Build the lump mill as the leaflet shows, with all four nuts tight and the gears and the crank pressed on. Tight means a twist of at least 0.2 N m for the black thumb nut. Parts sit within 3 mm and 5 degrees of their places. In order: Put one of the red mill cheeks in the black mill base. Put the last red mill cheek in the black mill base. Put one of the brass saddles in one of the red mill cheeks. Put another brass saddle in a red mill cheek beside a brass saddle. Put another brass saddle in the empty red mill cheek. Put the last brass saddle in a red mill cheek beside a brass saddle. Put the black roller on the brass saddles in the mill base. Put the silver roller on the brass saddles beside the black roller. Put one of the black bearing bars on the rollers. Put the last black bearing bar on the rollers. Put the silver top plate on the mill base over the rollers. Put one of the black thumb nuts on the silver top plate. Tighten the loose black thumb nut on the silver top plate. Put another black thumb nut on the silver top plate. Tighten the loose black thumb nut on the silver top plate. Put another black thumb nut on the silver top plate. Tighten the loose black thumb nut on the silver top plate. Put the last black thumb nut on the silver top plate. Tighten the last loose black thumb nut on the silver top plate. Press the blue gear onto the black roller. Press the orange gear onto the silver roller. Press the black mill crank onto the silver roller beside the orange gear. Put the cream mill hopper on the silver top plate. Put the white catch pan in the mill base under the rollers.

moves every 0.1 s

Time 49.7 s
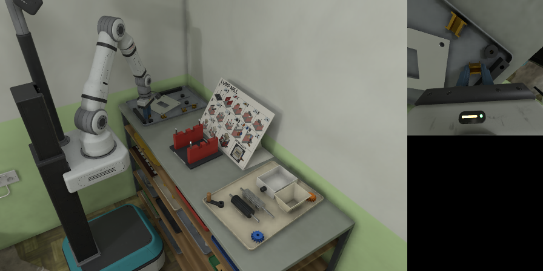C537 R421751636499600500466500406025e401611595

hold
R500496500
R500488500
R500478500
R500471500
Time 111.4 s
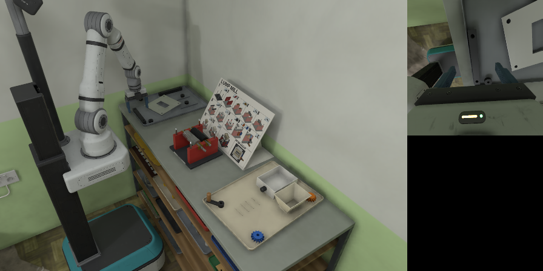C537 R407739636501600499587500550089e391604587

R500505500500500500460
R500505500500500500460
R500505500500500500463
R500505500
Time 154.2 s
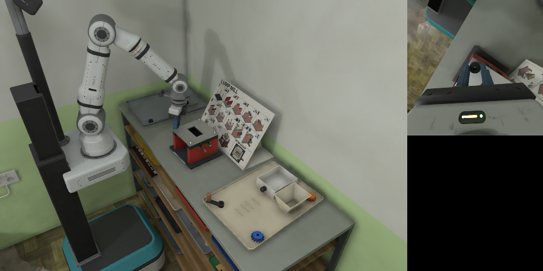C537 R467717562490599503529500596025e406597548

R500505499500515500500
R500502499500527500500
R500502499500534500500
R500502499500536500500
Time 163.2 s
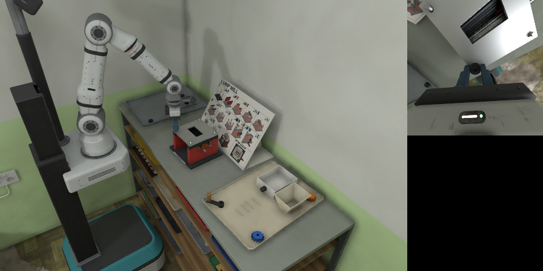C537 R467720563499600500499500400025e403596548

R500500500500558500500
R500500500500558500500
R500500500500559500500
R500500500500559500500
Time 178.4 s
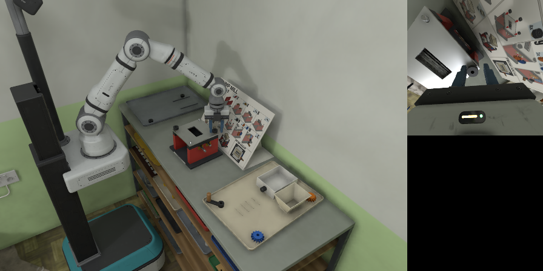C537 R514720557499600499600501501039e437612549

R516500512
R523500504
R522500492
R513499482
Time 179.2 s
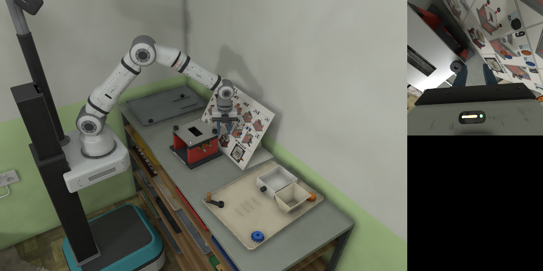C537 R523720552501600500600499501036e441616546

R478499495
R478499506
R485499516
R492499524
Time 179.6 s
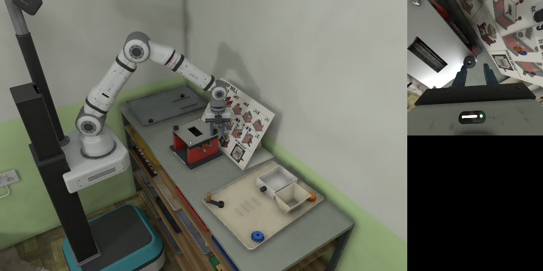C537 R515720552500600499600500501039e437612547

R497499519
R495499504
R494499495501488500500
R496499496500467500500
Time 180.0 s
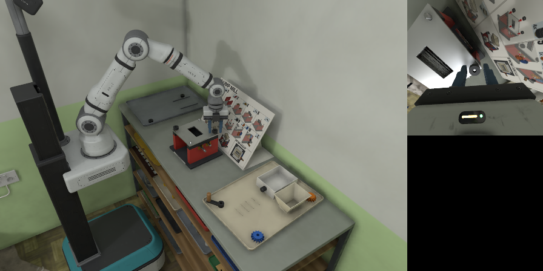C537 R513720556500600499600500507038e435611548

R499500499500451500500
R500500500500445500500
R500500499500444500500
R500499500500444500500
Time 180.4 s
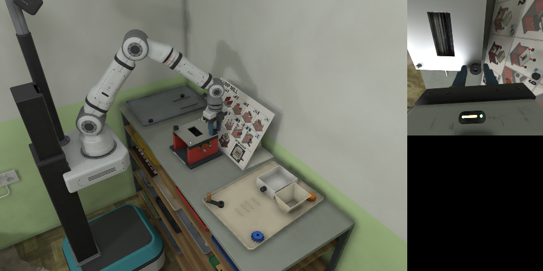C537 R512720555501600499568500573038e435611548

R500500500500456500500
R500500500500478500500
hold
hold
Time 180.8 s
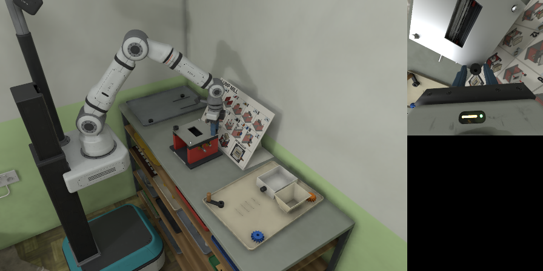C537 R512720554501600500534500594038e435611548

R501499500500510500462
R501498500500518500500
R500498500500515500500
R499499500500510500500
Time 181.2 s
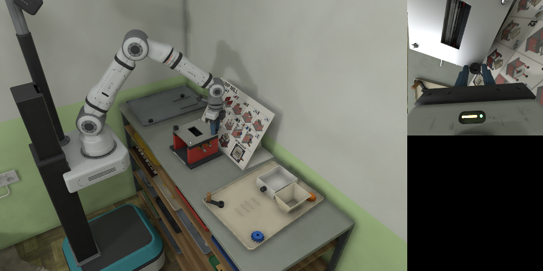C537 R513720555501600499550500587026e435611548

R499500500500524500500
R499500500500545500500
R499500500500556500500
R499500500500558500500
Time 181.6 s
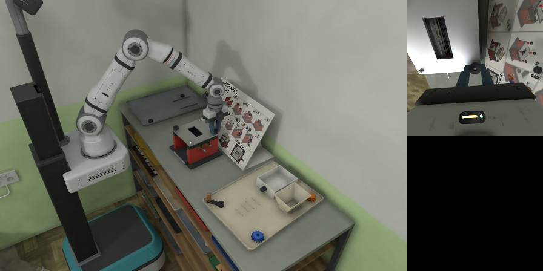C537 R513720555500600499587500549025e435611548

R500500500500558500500
R500500500500559500500
R500500500500559500500
R500500500500559500500
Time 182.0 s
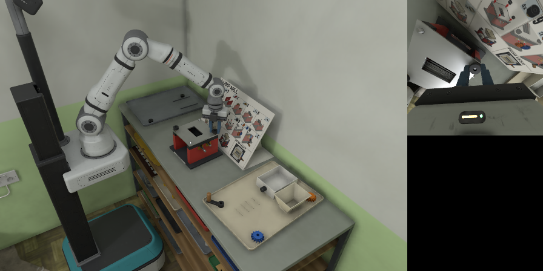C537 R513720556500600499594500467025e435611548

R500500500500558500500
R500500500500558500500
R500500500500559500500
R501500500500559500500
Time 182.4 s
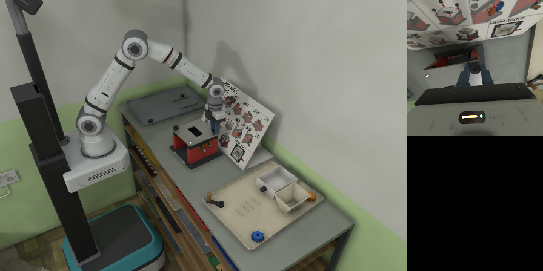C537 R513720556499600500537500407025e435611548

R501500500500558500500
R501500500500558500500
R501500500500559500500
R501500500500559500500
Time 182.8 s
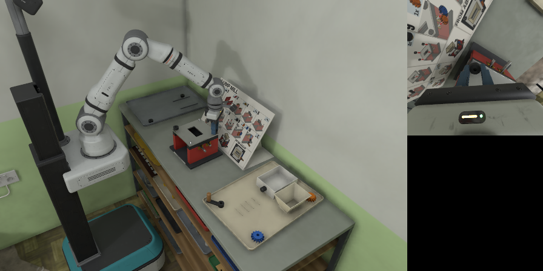C537 R514720555499600500455500410025e435611548

R501500499500559500500
R500500499500559500500
R500500499500559500500
R500500499500559500500
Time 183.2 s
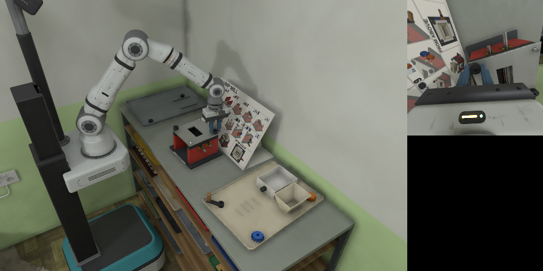C537 R514720554499600501404500473025e435611548

R500500500499560500500
R500500500499556500500
R500500501500536500500
R500500500500515500500
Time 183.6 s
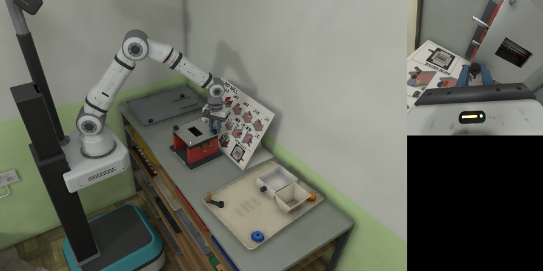C537 R513720554500600501410500543026e435611548

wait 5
R499500499
hold
hold
R499500499500501500515
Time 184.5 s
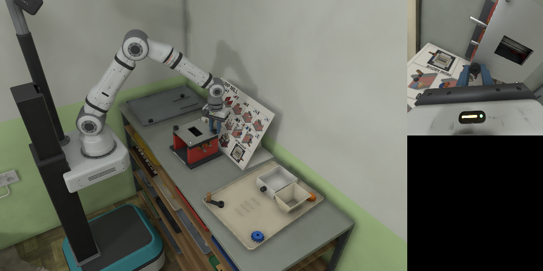C537 R513720554500600501411500545026e435611548

R499500499500501500511
hold
hold
hold
hold
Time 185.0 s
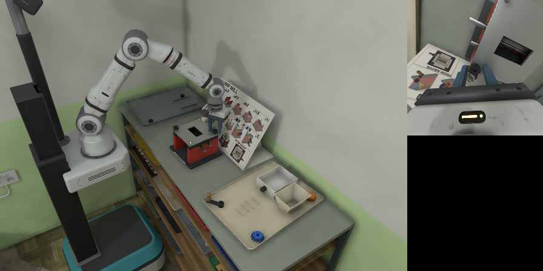C537 R513720554500600501411500546037e435611548

R499495501
R498486501
R490482507500498500500
R477486518500496500500
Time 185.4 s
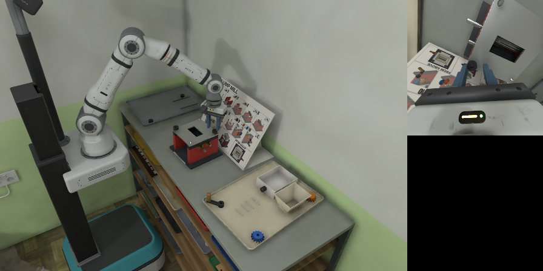C537 R510715556500600501410500544037e432609548

R467492526500488500500
R464496527500474500500
R467498525500464500500
R470499523500461501500
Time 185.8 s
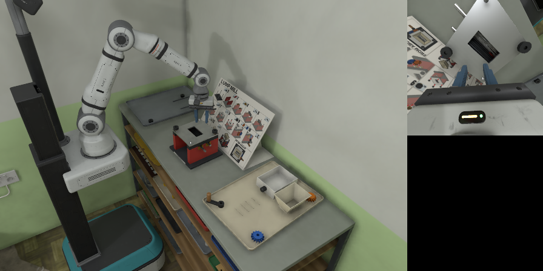C537 R497713567501600500400501507037e422603551

R472500522500461501500
R474500520501462501500
R476500519501462500500
R477500518500461500500
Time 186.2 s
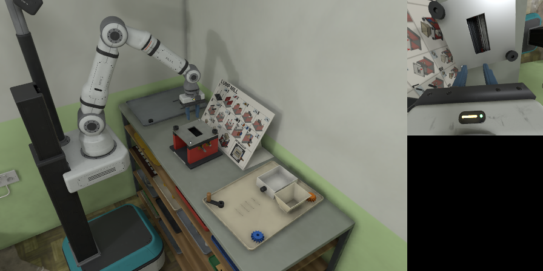C537 R486713576500600501412500453037e415600554

R478500517500461500500
R479500517500461501500
R479499517500461501500
R478499516500461500500
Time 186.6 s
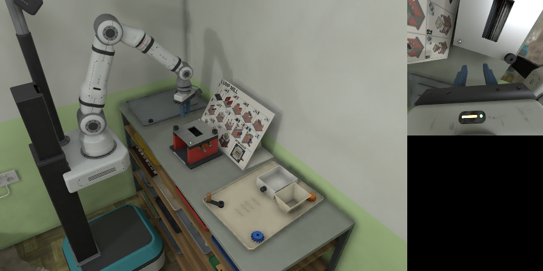C537 R477713584499600500452500412037e409598555

R478499516501462500500
R478500516500462501500
R479500516500461501500
R479500516500461500500
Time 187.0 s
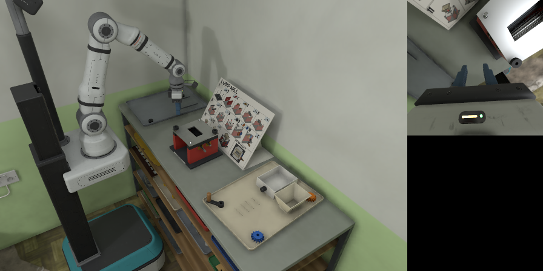C537 R468713591499600500506500400037e404597556

R479499516501461500500
R479501516500461500500
R480501517500461500500
R479500517500461500500
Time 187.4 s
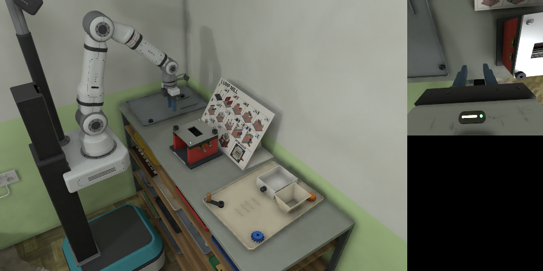C537 R459714599500600499559499419037e400596557

R478499516500462501500
R477500517500462501500
R476501518500461500500
R476501519500461500500
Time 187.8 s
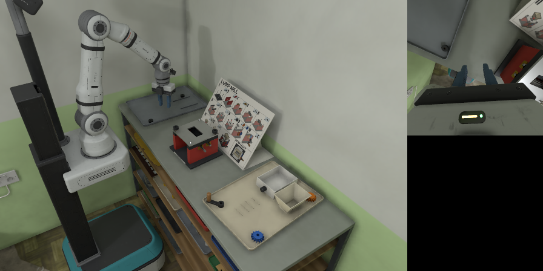C537 R449714606500600499593499464037e396595558

R475502519500461500500
R474505520500461501500
R473509521500462501500
R471513522501462501500
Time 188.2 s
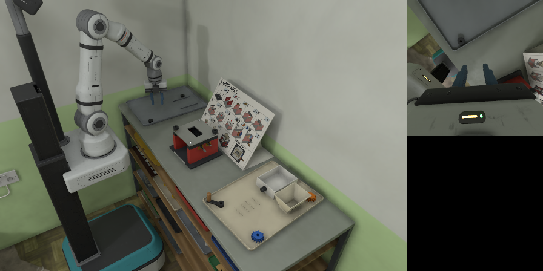C537 R438716614500600498598500519037e394595561

R471519522501469500500
R473525520500482500500
R477532517500492500500
R483538513
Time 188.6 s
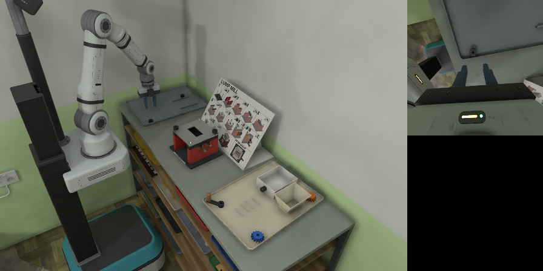C537 R427728622501600498590500543037e395598570

R489538508
R495532503
R498521501
hold
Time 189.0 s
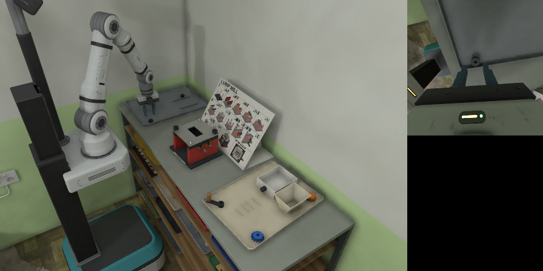C537 R425740624501600499591500542037e400602581

R500501500
hold
hold
R500500500
R500502500
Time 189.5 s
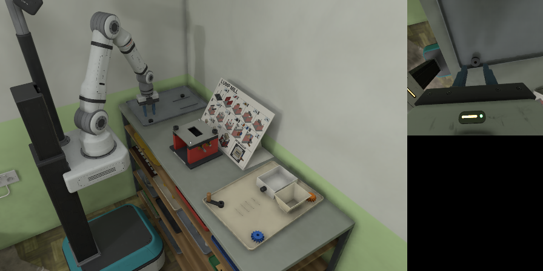C537 R425740624501600499591500542037e400603581

R501512500500498500500
R501522500500497500500
R501525500
R500522500500499500500
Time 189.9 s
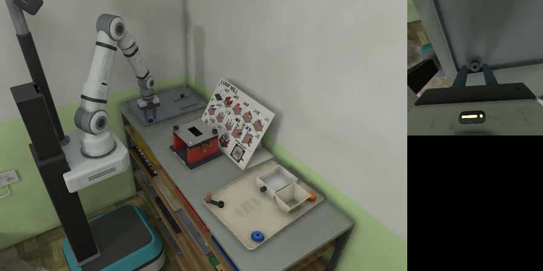C537 R425748624501600499589500545037e403606586

R499513499
hold
hold
hold
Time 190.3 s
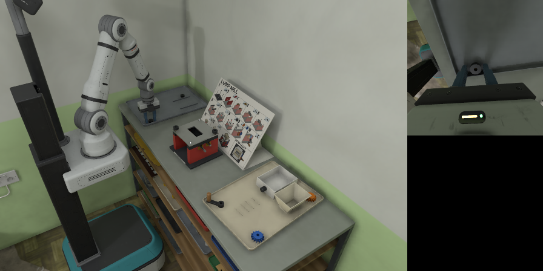C537 R425750624501600499589500545037e405608589

R500500500500500500463
hold
hold
hold
hold
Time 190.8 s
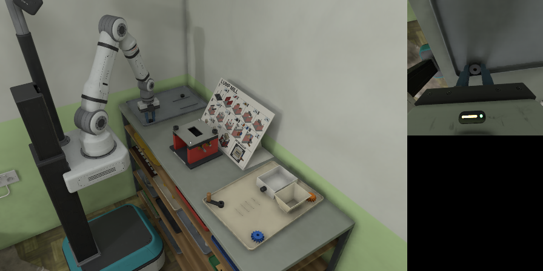C537 R425751624501600499589500545025e405608589

hold
R500498500
R500491500
R500483500
R500475500
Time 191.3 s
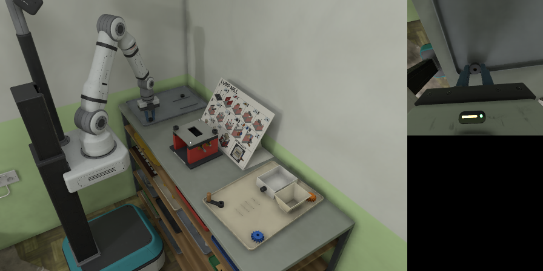C537 R425747624501600499589500545025e403606586

R500470500
R500473500
R500480500
R500490501
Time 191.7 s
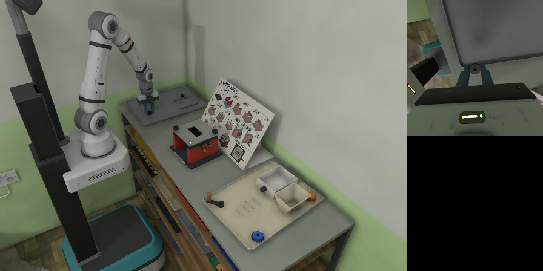C537 R425736624501600499589500545025e398601578

hold
R500500500
hold
R500498499
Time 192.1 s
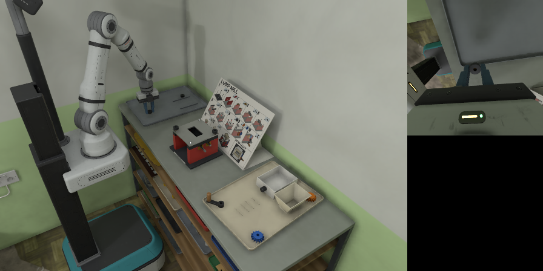C537 R425735624501600499589500545025e398601578

R501489499
R503477498
R509464494
R518456490500499500500
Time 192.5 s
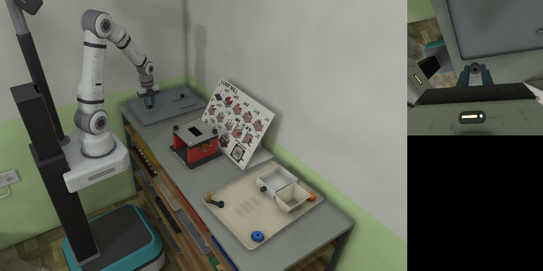C537 R428724622501600499589500545025e395598571

R530458483500494500500
R540467477500488500500
R548478473499480500500
R551486471499473500500
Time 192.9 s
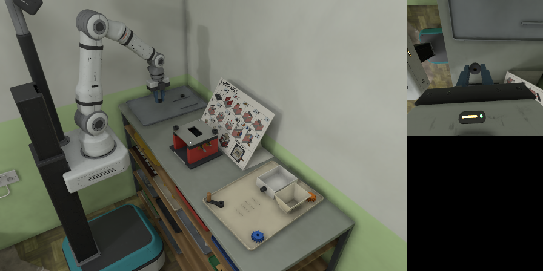C537 R445712612500600499577500563025e394595560

R552493469499468499500
R553497468500466499500
R553500469500466499500
R553501469499466499500
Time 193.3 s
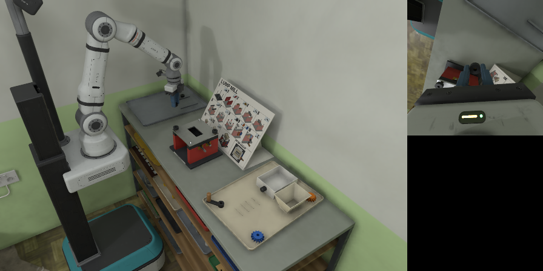C537 R466710599501600500539499592025e402597559

R552502469499468499500
R551503469499472499500
R547505471500480499500
R542506475500488499500
